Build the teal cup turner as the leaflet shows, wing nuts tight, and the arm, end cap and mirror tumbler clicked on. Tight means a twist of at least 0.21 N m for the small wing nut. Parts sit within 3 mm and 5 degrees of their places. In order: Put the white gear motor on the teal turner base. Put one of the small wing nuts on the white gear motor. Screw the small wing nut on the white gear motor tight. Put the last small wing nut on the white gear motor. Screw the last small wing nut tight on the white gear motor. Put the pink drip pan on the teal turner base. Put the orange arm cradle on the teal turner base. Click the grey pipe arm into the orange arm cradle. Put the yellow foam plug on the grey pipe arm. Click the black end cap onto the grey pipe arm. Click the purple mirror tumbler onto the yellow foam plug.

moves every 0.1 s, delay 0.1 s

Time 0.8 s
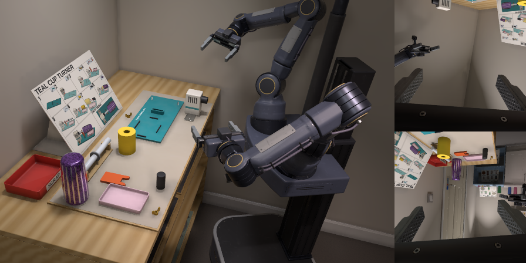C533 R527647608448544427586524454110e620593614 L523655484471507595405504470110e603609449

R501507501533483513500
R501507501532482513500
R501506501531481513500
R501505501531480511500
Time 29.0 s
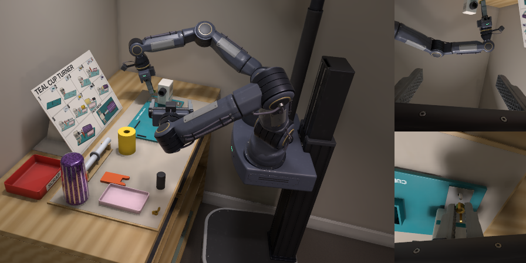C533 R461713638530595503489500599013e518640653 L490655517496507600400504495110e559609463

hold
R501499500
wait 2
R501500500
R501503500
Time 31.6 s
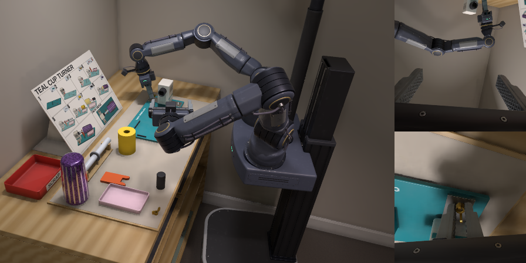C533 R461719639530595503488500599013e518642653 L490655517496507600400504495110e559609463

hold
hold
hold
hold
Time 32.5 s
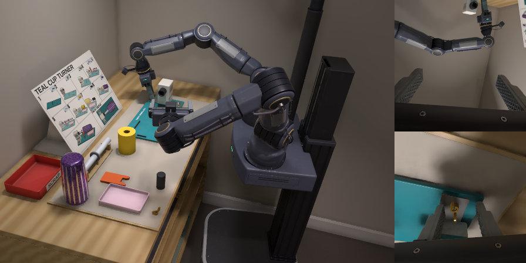C533 R461718642530595503488500599046e518642654 L490655517496507600400504495110e559609463

R484500507
R489499512
R497499515
R505499518
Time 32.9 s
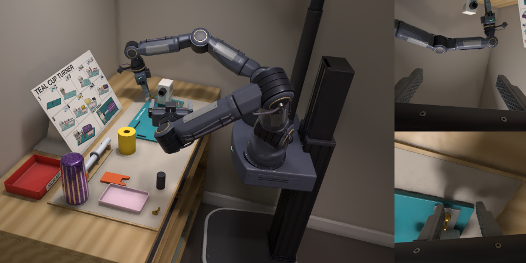C533 R455718645530595503488501599046e514647650 L490655516495507600400504495110e559609463

R513500517
R519500512
R523499504
R524499499
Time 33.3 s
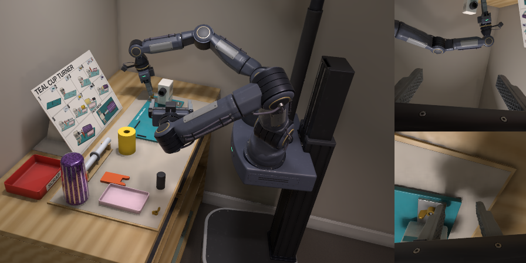C533 R461718650530595503488500599046e519643657 L490655517496507600400504495110e559609463

R520499492
R514500487
R505499483e499500499
R498499481
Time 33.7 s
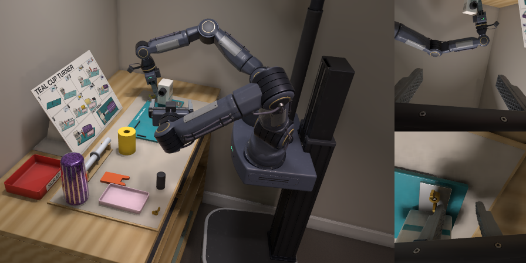C533 R467718647529596504488500599045e523638659 L490655517496507600400504495110e559609463

R490499483
R483499487
R478499494
R477499501
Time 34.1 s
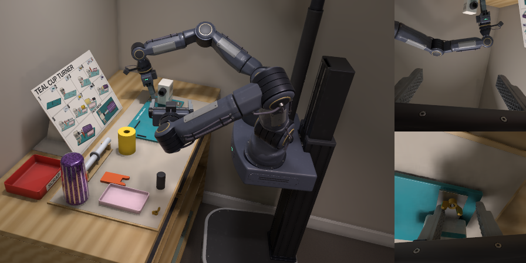C533 R460718641530595503488500599046e517643653 L490655517496507600400504495110e559609462

R482499509
R489499514
R497500518
R505500519
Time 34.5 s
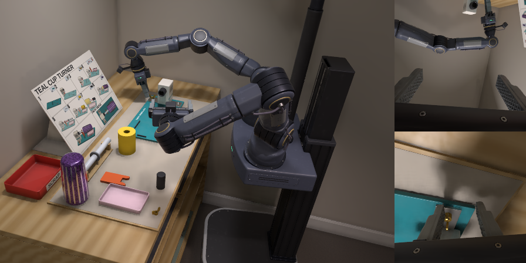C533 R455718645530595503487501599046e514648650 L490655516495507600400504495110e559609463

R513500518
R519499512
R523500505
R524500499
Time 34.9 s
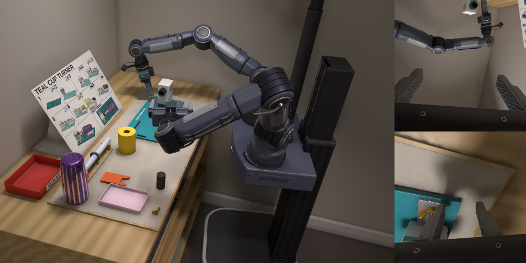C533 R461718650529595503488500599046e519643657 L490655516496507600400504495110e559609463

R521499491
R514499486e506494504
R506498483
R499498482
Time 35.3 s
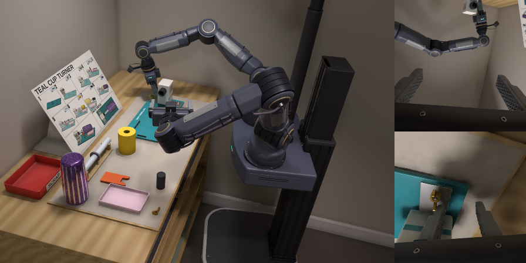C533 R467718646529595504488500599045e523639659 L490655517496507600400504495110e559609463

R491498483
R484500487
R479500494
R478500500
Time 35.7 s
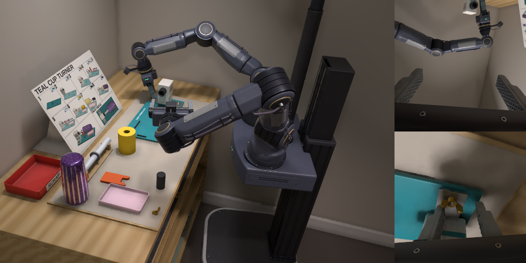C533 R462718641530595503488500599046e519641655 L490655517496507600400504495110e559609463

R482500508
R488500513
R495500517
R503499518
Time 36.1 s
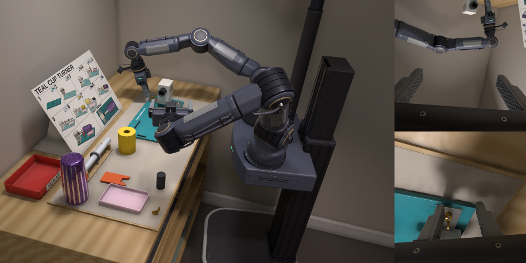C533 R455718645530595503488501599046e514647650 L490655516495507600400504495110e559609463

R512499517
R519499513
R523499506
R524499501e514488515
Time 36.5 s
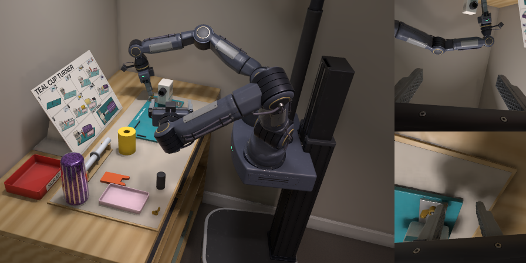C533 R461718650529596503488500599046e519642656 L490655517496507600400504495110e559609463

R520500494
R515500488
R507499484
R500499482
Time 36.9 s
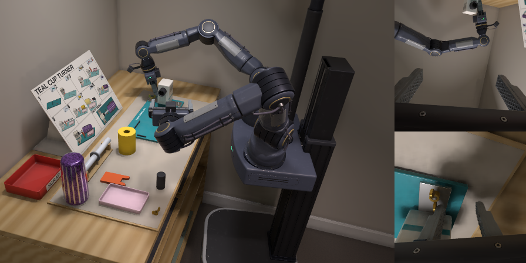C533 R467718647530595504488500599045e523639659 L490655517496507600400504495110e559609463

R491499482
R484499486
R479499493
R478500499
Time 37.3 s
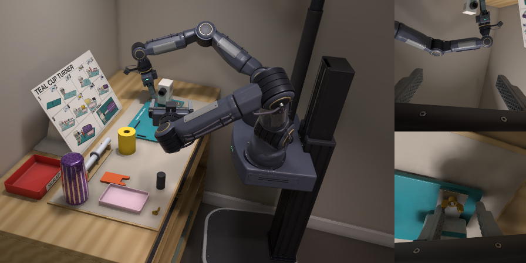C533 R461718641530595503488500599046e518642653 L490655517496507600400504495110e559609463

R482500507
R487500513
R495499518
R503499519
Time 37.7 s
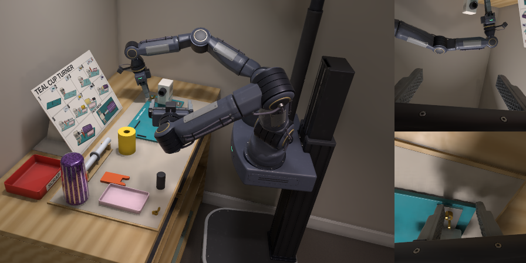C533 R455718644530595503488501599046e514647650 L490655516495507600400504495110e559609463

R511498519
R518499514
R522499507
R524499501e515487516
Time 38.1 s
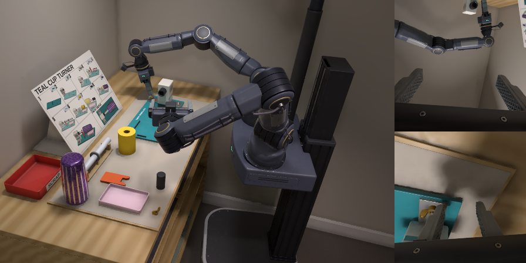C533 R461718650529596503488500599046e519643656 L490655517496507600400504495110e559609463

R521499494e512490512
R515500488
R507500484
R500499483
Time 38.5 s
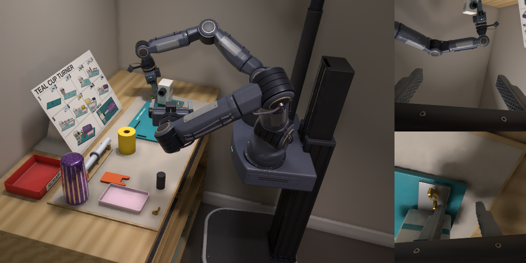C533 R467718647529596504488500599045e523639659 L490655517496507600400504495110e559609463

R491499483
R484499486
R480500493
R481500499
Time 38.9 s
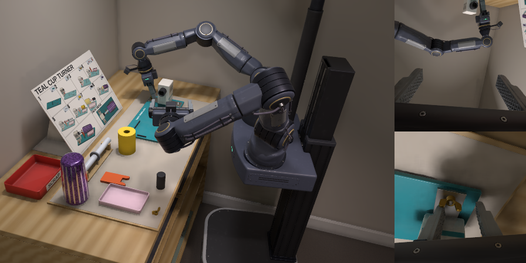C533 R461718642530595503488500599046e518642654 L490655517496507600400504495110e559609463

R489500502
hold
hold
hold
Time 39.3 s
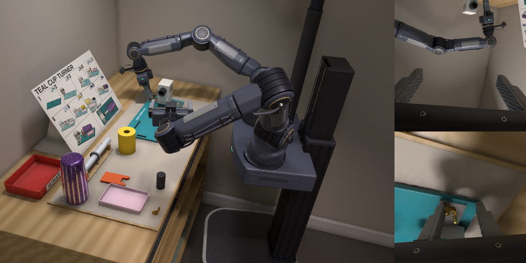C533 R458718642530595503488500599046e516644652 L490655517496507600400504495110e559609463

R504501497500495500482
R508504494500490500500
R510504492500489500500
R508503494500490500500
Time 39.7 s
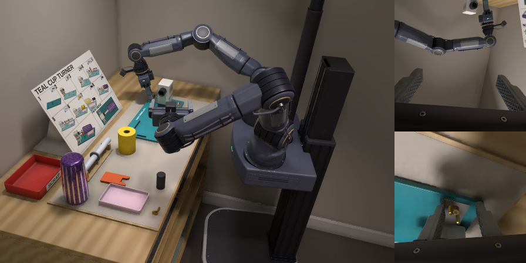C533 R460720640530595507477500597046e517643652 L490655517496507600400504495110e559609463

R505501496500494500500
hold
R501500500
R501500501500500500472
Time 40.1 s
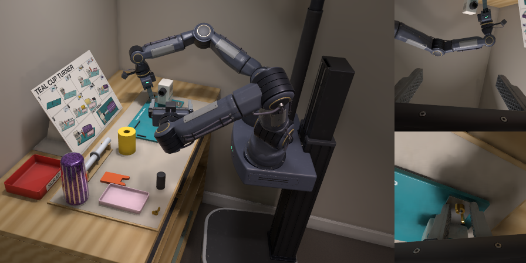C533 R461720639529595508472500596028e517642652 L490655517496507600400504495110e559609463

hold
hold
R501499501
R501499501500501500500
R501499501500508500500
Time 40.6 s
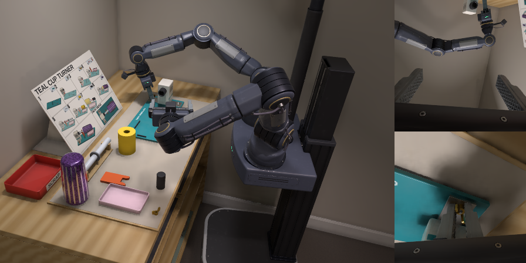C533 R461720639529595508472500596012e517642652 L490655516496507600400504495110e559609463

R501499501500516500500
R501499501500520500500
R501499501500520500500
R501499501500520500500e501504505
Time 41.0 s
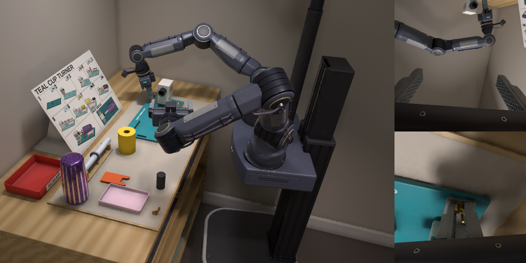C533 R461720639530595502493500600012e517642653 L490655516496507600400504495110e559609463

R501499501500521500500
R501499501500521500500
R501499501500521500500
R500499501500521500500
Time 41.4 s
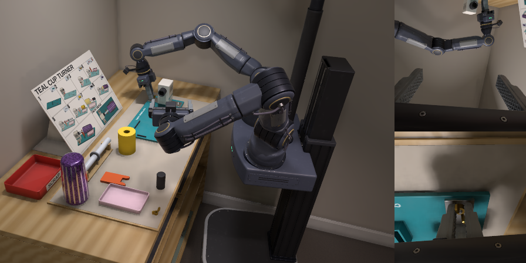C533 R461720639530595494519500598012e518643655 L490655516496507600400504495110e559609463

R500499501500520500500
R500499501500518500500
R500499501500516500500
R500499501500515501500
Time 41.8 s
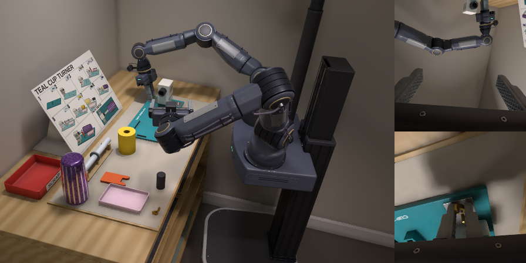C533 R461720639527595486547499588012e520642657 L490655516496507600400504495110e559609463

R500499501499515501500e505500508
R500499501499513501500
R500499501499511501500
hold
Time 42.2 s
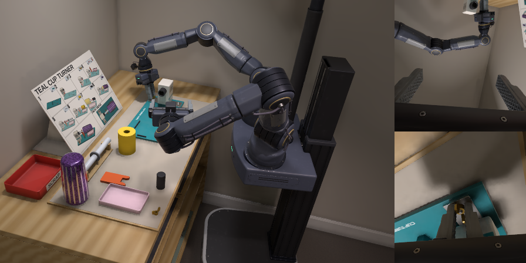C533 R461720639525595482561499579012e521641659 L490655516496507600400504495110e559609463

hold
hold
R500499501500501500518
hold
hold
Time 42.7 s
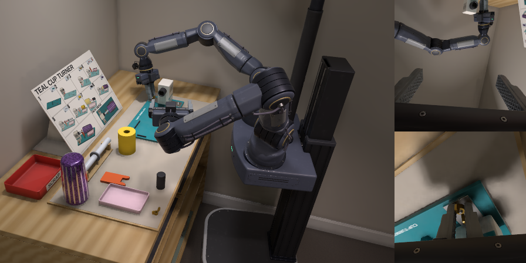C533 R461720639524595481565499576012e522641659 L490655517496507600400504495110e559609463

R501499501499501501500
hold
hold
R501492501500500500530 L501504497496500502460
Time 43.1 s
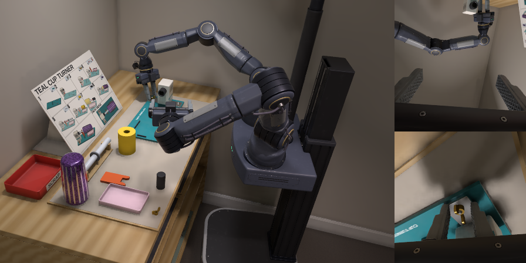C533 R461720639523595480566500575030e522641660 L490655517496507600400504495110e559609463

R500479503501500501500 L502511491489500505460
R501466510502499503500 L502518484481501509460
R504459519505498507500 L501523478476501511500
R508457528507497510500 L500526476474501512500
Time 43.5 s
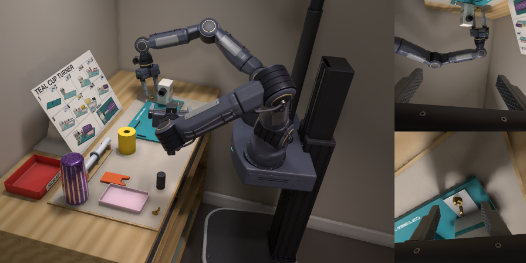C533 R461713641521596482565500576060e524637660 L490659513495521598400496496110e560607464

R511457532508497511500e533467510 L501527475473501513460
R512458533508497511500 L501527474473502513460
R511458533508496511500 L500526474473502512460
R511457533508496511500 L500526472473502511460
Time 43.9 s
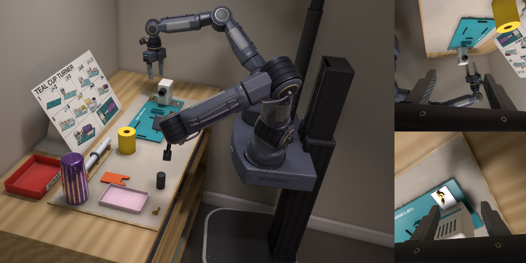C533 R465695653507599493562501578060e538623663 L490671503490554584403477503070e564603469

R511458531508497511500 L500526472473503511467
R512457530508497512500 L500527470472504510500
R512457529508497511500 L501526469472505509500
R512456531508497511500 L502525468471506508500
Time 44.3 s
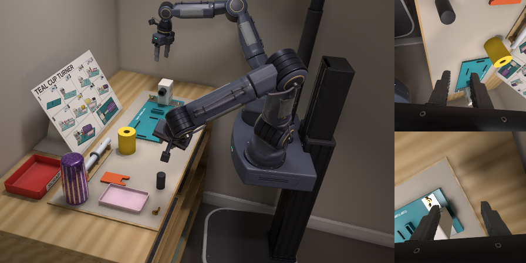C533 R469677666491599505558501582060e553611662 L489682491482579558408466518029e567599473

R512457531508497511500 L502525468472507506500
R511461529507497510500e529487496 L502525468471508505500
R509468523506497508500 L503525467471508504500
R506481514504498505500 L502524467471508503500
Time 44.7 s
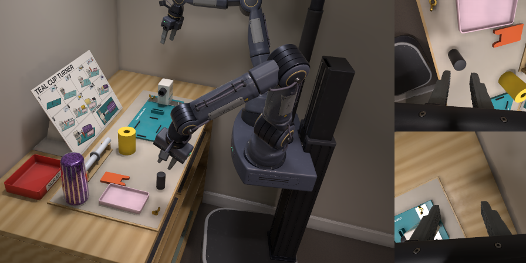C533 R474660679475596515554501584060e566603660 L489693477477594525415468541029e569597476

R503491506 L500523467471508502500
L500523468471509502500
L501522469472509502500
L501522475477507502500
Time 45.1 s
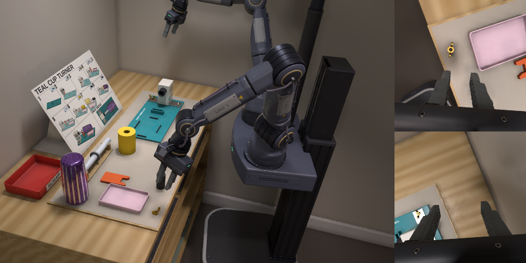C533 R475655683471594518552500585060e570602659 L489704462473595483424489564029e563598476

L499523483486504501500
L500518491494501500500
L501509496
L502502499
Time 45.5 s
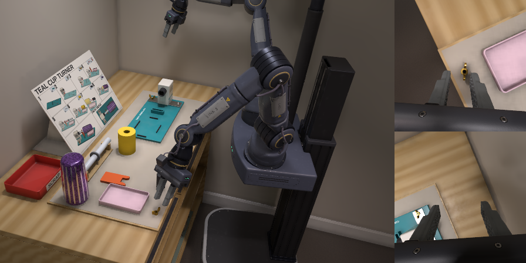C533 R475655683471594518552500585060e570602659 L488712456470590469427500569029e557600475

hold
hold
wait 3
L502499499
hold
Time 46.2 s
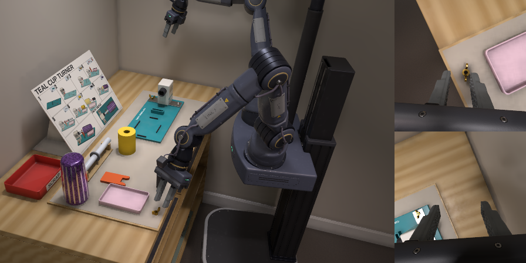C533 R475655683471594518552500585060e570602659 L488713456471590468427500568029e557601475

hold
hold
L494511503500501501500
L489522505500502501500
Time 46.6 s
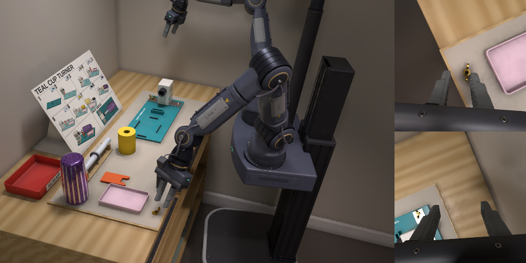C533 R475655683471594518552500585060e570602659 L489713456470590468427500568029e555601475

L490527503
L495522499
L500514498
L501504499
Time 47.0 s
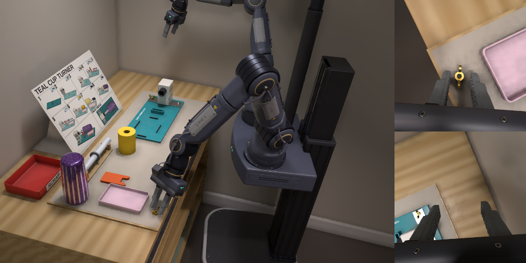C533 R475655683471594518552500585060e570602659 L485724456469590469428500570029e547606473

hold
L501499500500501500471
hold
hold
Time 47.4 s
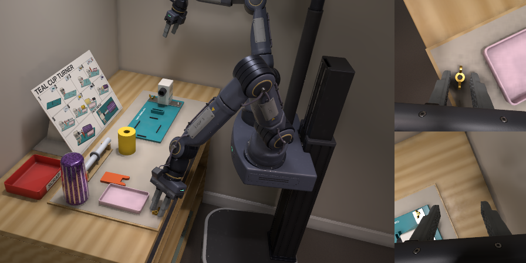C533 R475655683471594518552500585060e570602659 L485724456469590469429500570029e547606473

hold
hold
hold
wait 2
L501484502
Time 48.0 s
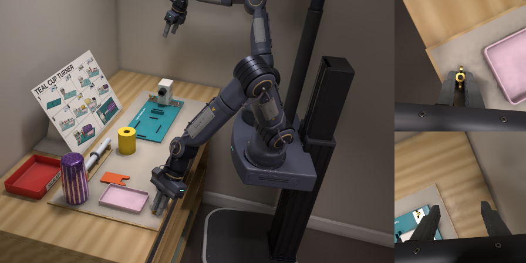C533 R475655683471594518552500585060e570602659 L485724456469590469429500570013e547606473

L501469506
L502464522500503500500
L502471539500506500500
L502475549500507500500
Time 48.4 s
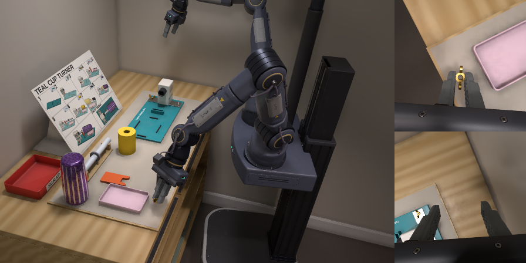C533 R475655683471594518552500585060e570602659 L485711465468590470432500573013e556600477

L503478553500507500500
L503482554500507500500
L503487556501507500500
L502492554501507500500e494500504
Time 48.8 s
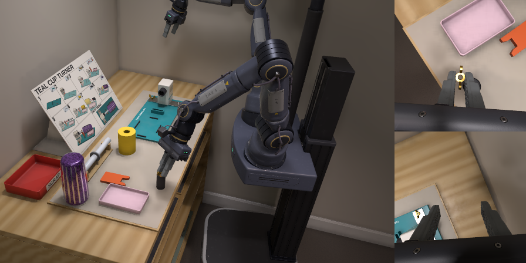C533 R475655683471594518552500585060e570602659 L487704488465590474439500580013e560596482

L501496554500508500500
R501499499 L502498555500508500500
L503499557501508500500
L504499557501507500500
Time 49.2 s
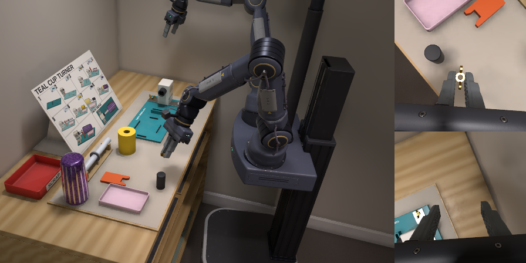C533 R475655683471594518552500585060e570602659 L488703511462590478449500586013e553597485

L504499556500507500500
L503500558500508500500
L502501557500508500500
L502501557500508500500e469510524
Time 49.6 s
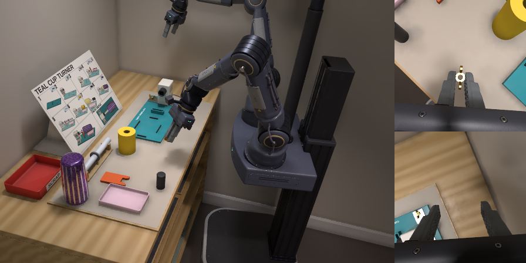C533 R475655683471594518552500585060e570602659 L489703532460590481457500590013e545599491

L502501557501507500500
L503501556501507500500
L503500556500508500500
L504499557500508500500
